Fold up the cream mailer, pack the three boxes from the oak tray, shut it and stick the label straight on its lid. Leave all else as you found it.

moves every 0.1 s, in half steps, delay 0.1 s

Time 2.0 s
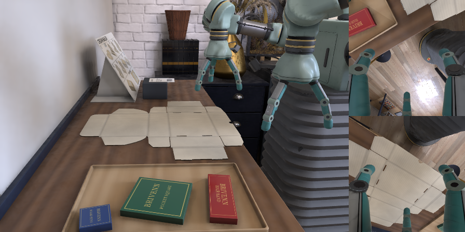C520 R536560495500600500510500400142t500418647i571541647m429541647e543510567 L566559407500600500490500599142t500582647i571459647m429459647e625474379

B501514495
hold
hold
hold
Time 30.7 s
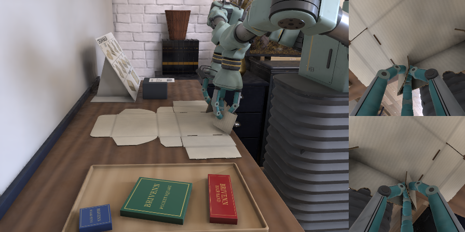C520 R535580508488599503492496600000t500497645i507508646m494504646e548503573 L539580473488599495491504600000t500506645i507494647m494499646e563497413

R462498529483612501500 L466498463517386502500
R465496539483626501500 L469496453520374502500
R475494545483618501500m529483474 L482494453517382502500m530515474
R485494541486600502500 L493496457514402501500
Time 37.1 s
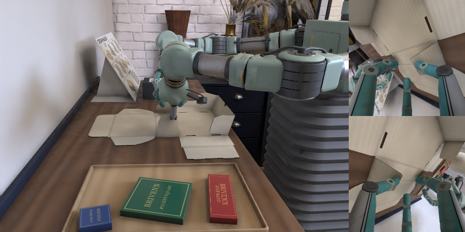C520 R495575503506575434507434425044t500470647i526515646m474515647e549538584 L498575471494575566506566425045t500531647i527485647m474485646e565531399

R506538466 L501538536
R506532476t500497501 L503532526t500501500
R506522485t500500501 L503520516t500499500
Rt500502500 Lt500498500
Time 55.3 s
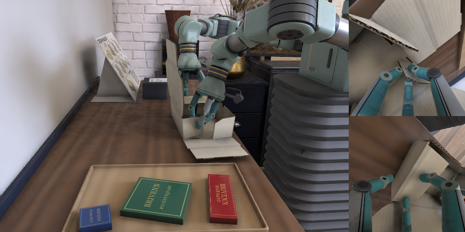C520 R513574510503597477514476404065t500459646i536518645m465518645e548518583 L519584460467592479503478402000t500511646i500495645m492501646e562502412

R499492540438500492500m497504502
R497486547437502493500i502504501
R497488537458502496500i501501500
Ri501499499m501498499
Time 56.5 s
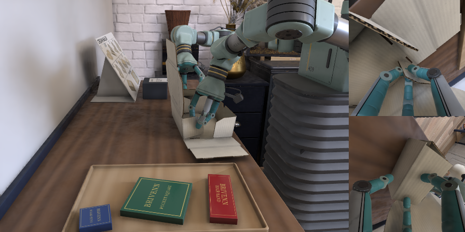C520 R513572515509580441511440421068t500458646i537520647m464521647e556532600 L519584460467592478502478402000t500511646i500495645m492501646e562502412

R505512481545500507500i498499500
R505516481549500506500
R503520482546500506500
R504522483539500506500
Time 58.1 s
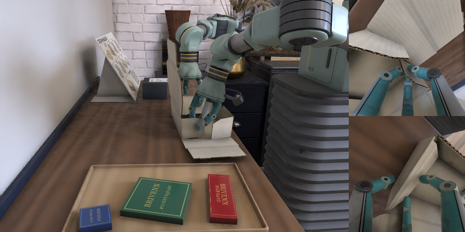C520 R513582508501600495514495401060t500462647i533520646m467520646e546516573 L519583456470595493489490401000t500510645i501496646m492499646e567505400

R499540511t500515495i481488493m519488493 L499496480512512495500
R500526513t500499501i502500501m499499501 Li472519472
Rt500494502i509503502m493502502
Rt500490503i515505505m486503504
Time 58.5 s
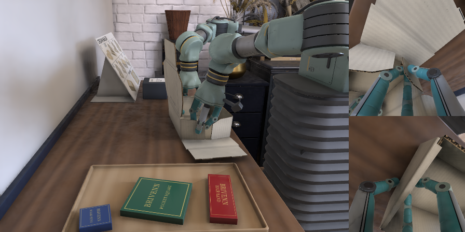C520 R512588508500600500514500401035t500473644i520514643m479515643e545519571 L519583451474596507478501402000t500510645i502496646m493498646e572509390

Rt500496501i508503502m489501502
Rt500499500i502501500m493498501
Ri499500500 L502496499500498500500
Rt500506500i494497500m503496500
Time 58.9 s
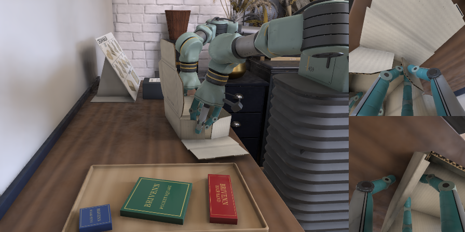C520 R512589509500600500514500401061t500464647i533519647m466521647e545520571 L519583451474596507478501402000t500510645i502496646m493498646e572509390

Ri495497500m505496500
Ri495497500
Rt500506500i494497499m505496499
Rt500506500m506495499
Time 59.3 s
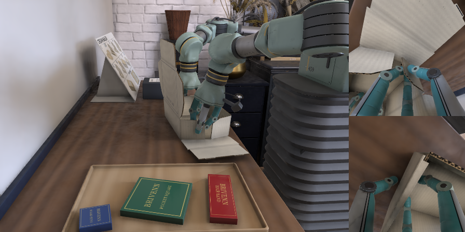C520 R512589509500600500515500401053t500469647i528516647m467521648e545520571 L518583451474596507479501402000t500510645i502496646m493498646e572509390

Rt500506500i495497500
Rt500506500i500499500
Rt500506500i501500500m505495499
Rt500500499m505495499
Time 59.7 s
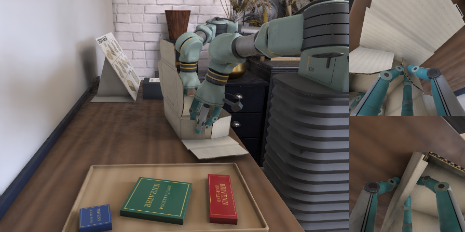C520 R512589509500600500514500401044t500476647i525515647m469520647e545520571 L519583451474596507479501402000t500510645i502496646m493498646e572509390

hold
Rt500499499
R503498503m505494499
hold
R501498504
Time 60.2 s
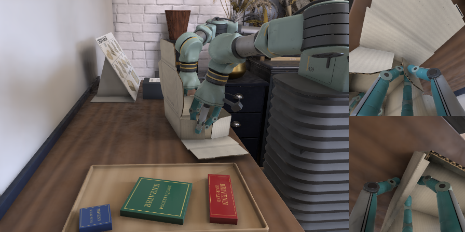C520 R512589509500600500514500401045t500475647i526515647m471520647e545520571 L518583451474596507479501402000t500510645i502496646m493498646e572509390

Rm505494499
R502498506
hold
Rm505494499 L503498500
Le497498505
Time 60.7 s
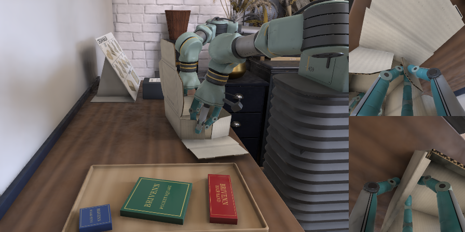C520 R512589509500600500515500401044t500475647i526515647m472520647e545520572 L518583451474596507478501402000t500510645i502496646m493498646e572509390

hold
Rm505493499
hold
Rm502495499
Rt500508497i489493496m512489495
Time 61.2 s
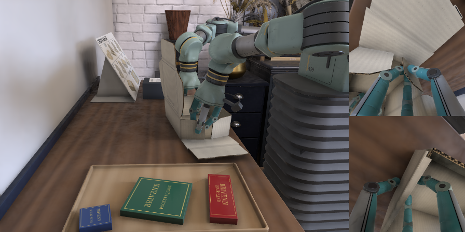C520 R512589510500600500515500401043t500475647i526515647m473519648e545520572 L519583451474596507478501402000t500510645i502496646m493498646e572508390

Rt500518492i476486488m524482487
Rt500527486i467481480m534476478
Rt500526486i474482483m526479482
Rt500528485i485483489m514483490
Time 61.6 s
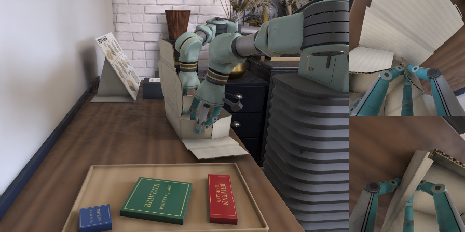C520 R512589510500600500514500401014t500480645i507510640m494511639e545520572 L518583451474596507478501402000t500510645i502496646m493498646e572508390

R501498502t500522488i486488490m512488491
Rt500518491m512489492
Rt500519491i485489490m513488491
Rt500519489i485488489m514488490
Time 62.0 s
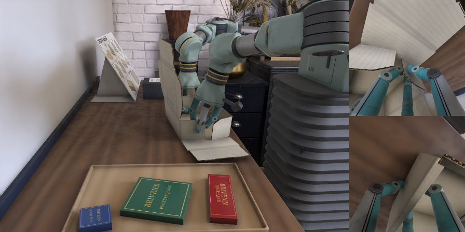C520 R512589510500600500514500401005t500487643i506506639m495507639e545520572 L519583451474596507479501402000t500510645i502496646m493499646e572508390

R503498503t500521488i483487488m515487489
Rt500522487i483487487m516487488
hold
Rm516486487
Ri482486486
hold
Lt500479487i475517477m527513478
L501498502500490500500t500491496i489508492m512506493
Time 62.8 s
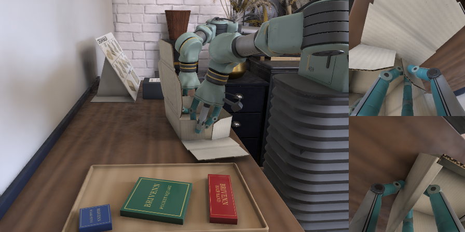C520 R512589510500600500514500401004t500487644i505507641m495507640e545520572 L519583451474596507479501402000t500510645i502496646m493499646e572508390

L501496502500480500500t500501500i501500500m499500500
L501496504500472500500t500502500i502499500m499499500
L501492504501470502500t500503500i502499500m497499500
L514452507501470502500t500503499i502499499m497499499
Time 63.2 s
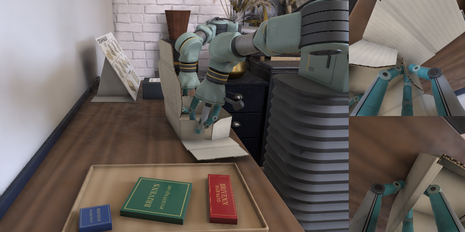C520 R512589510500600500514500401004t500487645i505506641m495507640e545520572 L518583451473596504490501400003t500513646i505494647m491497646e572508391

L528400505501474502500t500511500i512494500m489494500
L534382472521478490500t500522500i520490500m480487499e551456452
L528404424552482478500t500526500i526487500m477485500e587504398
L520434384577484470500t500520500i522489500m481487500e608558368
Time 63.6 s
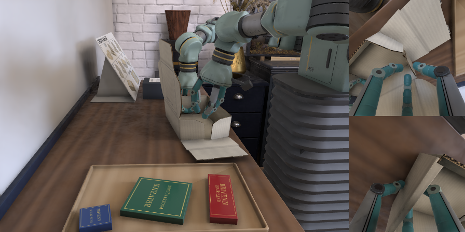C520 R512589511500600500514500401004t500487645i505506641m495507640e545520572 L523568449475597506507508401032t500528646i517488647m479489646e575501390

L516446367588486468500t500508501i515493500m489493501
L524466342588492481500t500502501
R501498502 L536492316587498498500
R502496509486500496500 L538522330569500510500
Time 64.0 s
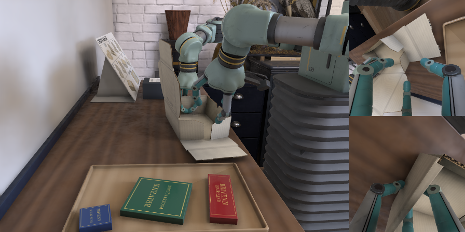C520 R512589510500600500514500401004t500487645i505506641m495507640e545520572 L527559425487583554518555419065t500542647i535480647m465480647e596512368

R500498513468500493500 L530542376546500511500
R500500521444500486500 L513556447528500508500
R496502527426500483500i482486485 L502564496521500506500
R496502524437502487500i482486484m517486486 L499550514515500503500
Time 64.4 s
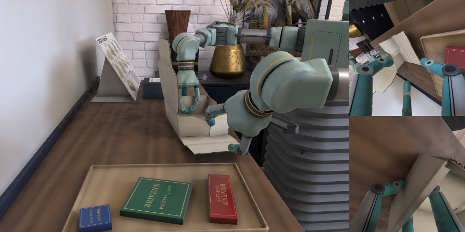C520 R512589511506598479514478403004t500488644i505507642m495508641e547525580 L532567405482563576514578439066t500542647i536479647m464480647e612525358

R497502515464502494500
L503504503
hold
hold
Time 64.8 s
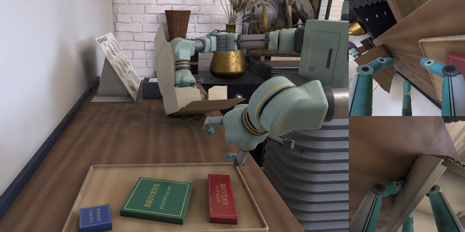C520 R511589513510590458512457411004t500488644i505507641m495508641e552534591 L531572407482558579513581443066t500542647i536479647m464480647e612529358

R503500500
hold
hold
L502494506
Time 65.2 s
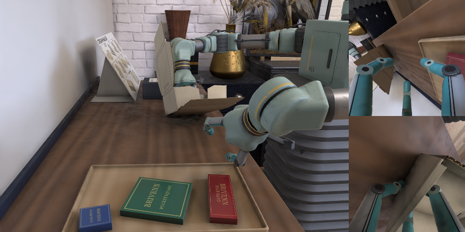C520 R511589513509590458512457411004t500488644i505507641m495508641e552534591 L531572406482559579513581443066t500542647i536479647m464480647e612529358

hold
hold
hold
L489488530504502502500
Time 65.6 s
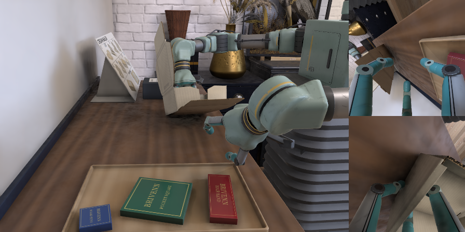C520 R511589513509590458512457411004t500488644i505507641m495508641e552534591 L531571407482559579513581443066t500542647i536479647m464480647e612529358

L478480558507504502500
L469474581510506502500
R501500502499500498500 L469472581510506502500e451498523
L476468575510504502500e461496519
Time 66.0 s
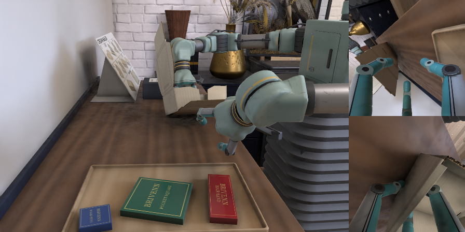C520 R511589513510590458512457411004t500488644i505507641m495508641e552534591 L527568417483555582511583446066t500542647i536479647m464480647e608529360

R503498500503500500500 L485464567510500502500e470496514
R505498493526500507500i482486485 L493476550e478500511
R508496485551500512500 L495490538500500500500e482498510
R508498478571500516500 L497494537494500499500
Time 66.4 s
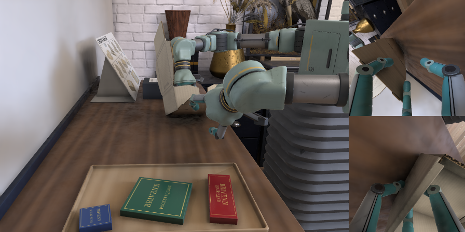C520 R511589513509592461512460409004t500488644i505507641m495508641e551533590 L524564427483551584510586450066t500542647i536479647m464480647e603529362

R508500475575500515500 L494488546492500499500
R506502479571500513500 L492482559492500499500m500499500
R506504485561500511500 L491480570493500498500
R505504491547500510500t500525485m516487487 L489484574494500499500
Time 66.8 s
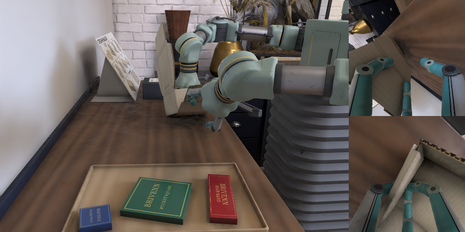C520 R512589510499600508514508401006t500484646i505506641m495506640e545519570 L522562436484555582510584446066t500542647i536480647m464480647e599527364

R505502493535500507500t500527483i483487486 L489488577494500499500i500498500
R503500497522500505500 L490498569492500499500m500497500
R503500500t500526484 L494508555489500499500i500497500
L495514541485500497500m499498500
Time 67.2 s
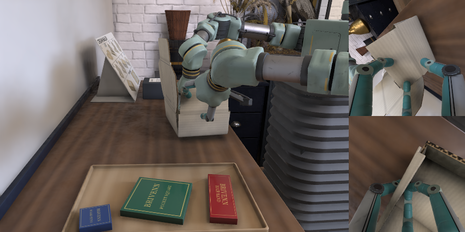C520 R512590509495596526513526404005t500485645i505506641m495507640e544514557 L519561448485558580511581443066t500542647i535480646m465480647e592525368

Rt500524486 L498516535482500497500
L497522531473500496500i501500500
L497528528469500494500
L498520520475500495500i501501500
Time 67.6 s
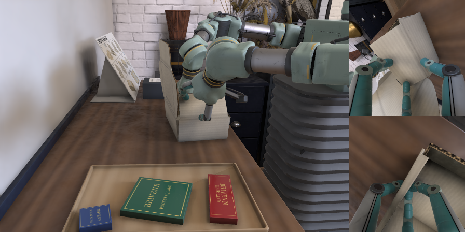C520 R512590509495596527513527405005t500486645i505506641m495507640e544514555 L518565453486568572513573433067t500542647i535478646m464478646e587521373

hold
L503502503m499502501
hold
hold
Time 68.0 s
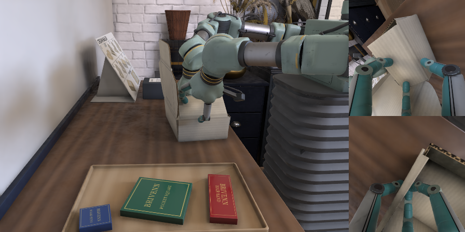C520 R512590509495596527513527405005t500486645i505506641m495507640e544514555 L518568455487574566514567427068t500542647i536479646m464477647e584518376

L503500500m500503500
L502508490494500499500
R501498502497500500500 L503516482489500499500m500503500
R501496507475500495500 L503524487472502495500m500503500
R499494514454500492500 L503526503457502492500e459448550
